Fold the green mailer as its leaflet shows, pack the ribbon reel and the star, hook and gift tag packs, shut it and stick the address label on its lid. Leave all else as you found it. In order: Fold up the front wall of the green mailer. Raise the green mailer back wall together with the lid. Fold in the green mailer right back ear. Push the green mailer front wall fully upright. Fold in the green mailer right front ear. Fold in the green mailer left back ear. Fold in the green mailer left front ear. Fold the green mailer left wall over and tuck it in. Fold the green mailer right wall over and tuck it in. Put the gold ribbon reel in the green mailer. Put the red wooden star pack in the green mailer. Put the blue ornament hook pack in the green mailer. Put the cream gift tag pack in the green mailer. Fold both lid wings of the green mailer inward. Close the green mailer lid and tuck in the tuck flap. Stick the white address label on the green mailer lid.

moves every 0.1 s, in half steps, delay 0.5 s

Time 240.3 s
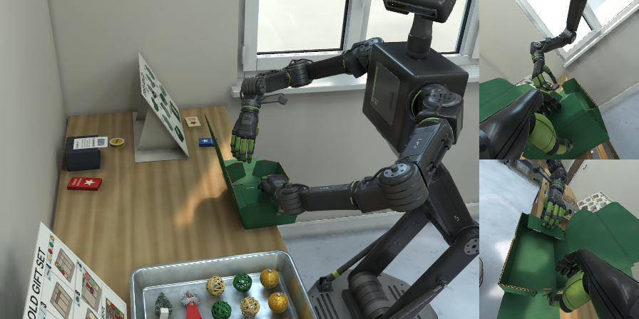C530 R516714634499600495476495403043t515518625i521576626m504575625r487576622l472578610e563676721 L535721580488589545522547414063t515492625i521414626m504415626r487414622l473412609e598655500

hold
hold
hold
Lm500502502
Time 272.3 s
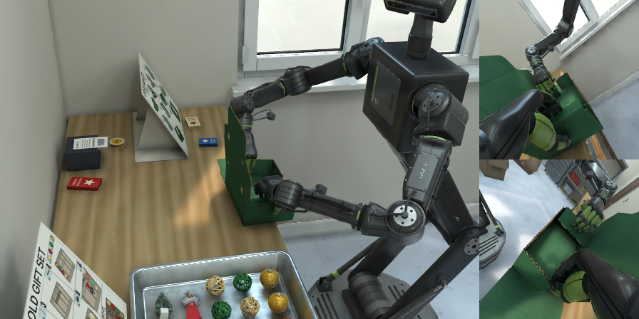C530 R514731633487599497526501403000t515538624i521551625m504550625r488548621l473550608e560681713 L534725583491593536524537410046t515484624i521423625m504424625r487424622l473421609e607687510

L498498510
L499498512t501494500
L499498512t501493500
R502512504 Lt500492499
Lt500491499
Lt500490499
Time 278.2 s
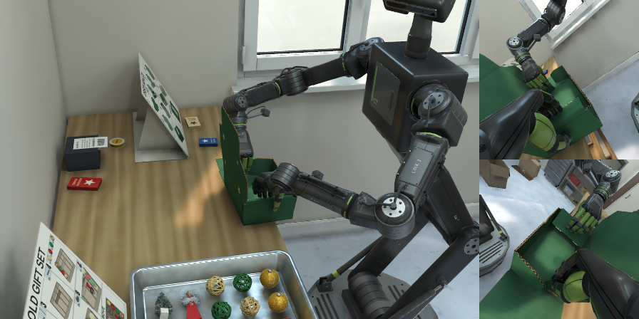C530 R512729633496600500526501403000t516538624i521551625m504550625r488548621l473550608e557680709 L533726585495598518526519405045t515483624i521424625m504423626r487424622l473421609e601682511

hold
hold
L503500501499500498500t500499500i500501500r500501500l500502500
L503500496496500497500i500505500m500499500r500505500l500505500
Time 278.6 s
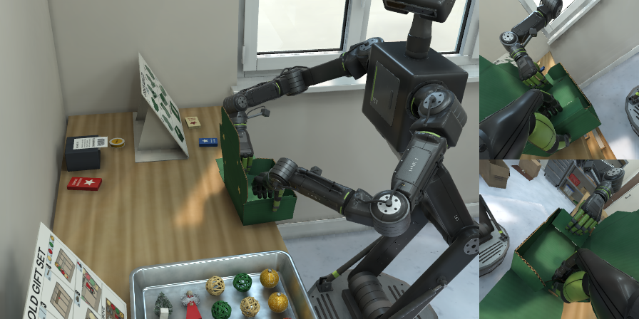C530 R512729633496600500526501403000t516538624i521551625m504550625r488548621l473550608e557680709 L533726586497599512526512404044t515483624i521424625m504423625r487424622l473421609e598681511

L503502492493500499500l500505500
L503506492490500498500t501497500i500501500m500500501
L504508494490500498500t501493499i500502499m500502500
L503510496490500498500t501493499l500501500
L501508497492500497500t500493499i500504499m500503499r500501500l500502500
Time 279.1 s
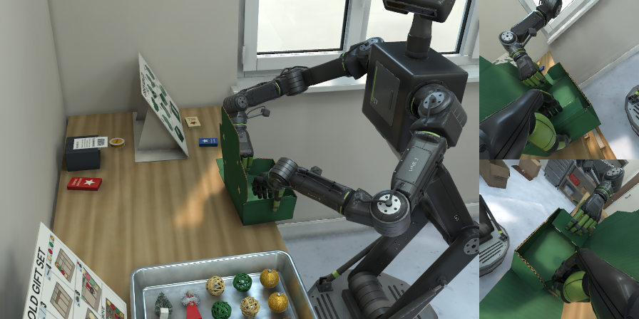C530 R512729633496600500526501403000t516538624i521551625m504550625r488548621l473550608e557680709 L533726586497599512526512404044t515483624i521424625m504424625r487424622l473421609e598681512

L502504499495500498500i500503500
Li500503500m500502500r500502500l500502500
Lt500496500i500503500m500502500l500502500
Lt500495499i500504500m500503500
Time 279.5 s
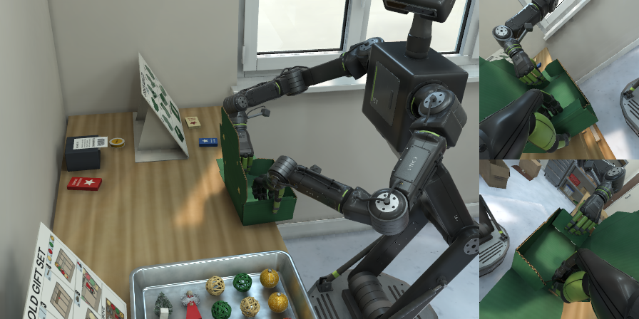C530 R512729634496600500526501403000t516538624i521551625m504550625r488548621l473550608e557680709 L533728584498600506526506404040t515480624i521426625m504423626r487428622l472426609e597680512

Lt501493499i500505500r500502500l500502500
Li500505500m500503500l500502500
Rt501528487r501495497 Lt500493499i500505499m500503500l500502500
Lt500493499i500505499r500502500l500502500
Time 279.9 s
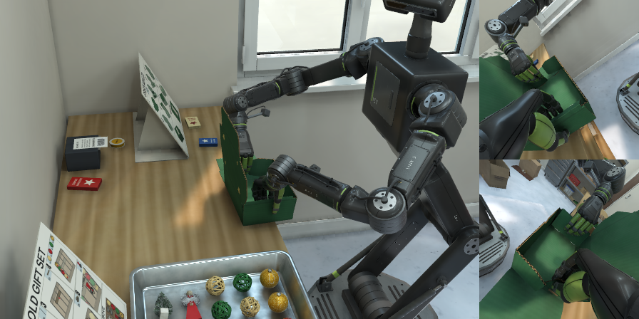C530 R512729634496600500526501403000t516538624i521551625m504550625r488548621l473550608e557680709 L533729584500600501526502404033t515475624i521428625m504426625r487429622l472428609e596680512

Lt500493499i500505499m500503500l500502500
Lt500493498i500505499l500502500
Lt501492498r500502499l500502500
Li500505499m500502499
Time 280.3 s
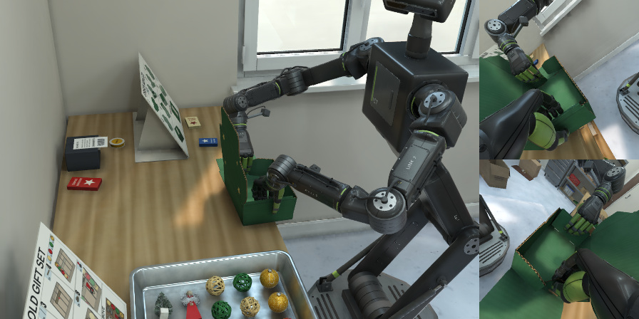C530 R512729633496600500526501403000t516538624i521551625m504550625r488548621l473550608e557680709 L533729584500600501526501404029t515474624i521430625m504429625r487431622l472430609e596680512

hold
Lm500502499
hold
Lt500492498
